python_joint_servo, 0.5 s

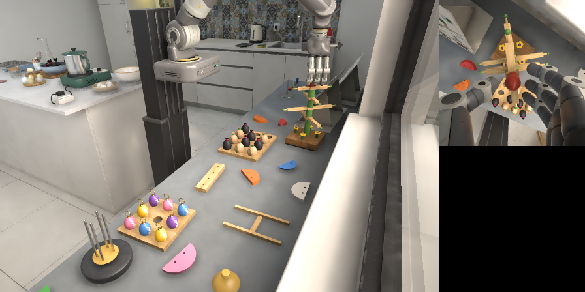R joints 4 38 36 96 -43 64 87, 590 214 1115, 0 0 -100, 45 -89 0, 45, tips 0 -35 176, 30 33 178, 0 33 178, -30 34 178. Torso joints 922. Base. Camera 840 -1044 1451, -45 76 -48, 87 49 -3
arm.servo_j([0.076, 0.662, 0.622, 1.683, -0.754, 1.113, 1.517])
arm.gripper.move(0.045)
arm.move_thumb(0.000, -0.035, 0.176)
arm.move_index(0.030, 0.033, 0.178)
arm.move_middle(0.000, 0.033, 0.178)
arm.move_ring(-0.030, 0.034, 0.178)
torso.move(0.922)
base.move(0.000, 0.000, 0.000)

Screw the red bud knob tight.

arm.servo_j([0.075, 0.672, 0.619, 1.685, -0.758, 1.097, 1.527])
arm.move_thumb(0.000, -0.034, 0.176)
arm.move_index(0.030, 0.031, 0.178)
arm.move_middle(0.000, 0.031, 0.178)
arm.move_ring(-0.030, 0.031, 0.178)
